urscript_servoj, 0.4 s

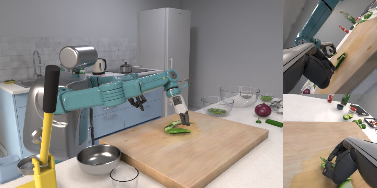R joints 119 29 -96 70 70 -100 135, 684 -273 78, 34 18 -92, -1 -98 -19, 0, tips 18 35 106, 19 54 109, 7 43 65. L joints 107 11 -83 121 28 -75 67, 484 -129 110, 51 -26 -82, -54 64 -54, 0, tips 21 -44 80, 18 -48 125, 6 -44 74. Torso joints 184. Camera 504 -1213 431, -2 97 -22, 100 2 -1
servoj([2.0735, 0.5085, -1.6728, 1.2151, 1.2263, -1.7455, 2.3546]) # right
rq_move(255) # right
set_thumb([0.018, 0.035, 0.106]) # right
set_index([0.019, 0.054, 0.109]) # right
set_middle([0.007, 0.043, 0.065]) # right
servoj([1.8609, 0.1860, -1.4522, 2.1089, 0.4809, -1.3017, 1.1755]) # left
rq_move(255) # left
set_thumb([0.021, -0.044, 0.080]) # left
set_index([0.018, -0.048, 0.125]) # left
set_middle([0.006, -0.044, 0.074]) # left
set_torso([0.184])

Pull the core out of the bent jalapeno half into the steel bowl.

servoj([2.0932, 0.5918, -1.6753, 1.3394, 1.2342, -1.7377, 2.3581]) # right
set_thumb([0.018, 0.040, 0.104]) # right
set_index([0.020, 0.047, 0.104]) # right
set_middle([0.007, 0.044, 0.063]) # right
servoj([1.8657, 0.1833, -1.4490, 2.1098, 0.4852, -1.3062, 1.1751]) # left
set_thumb([0.021, -0.045, 0.080]) # left
set_index([0.017, -0.047, 0.124]) # left
set_torso([0.182])
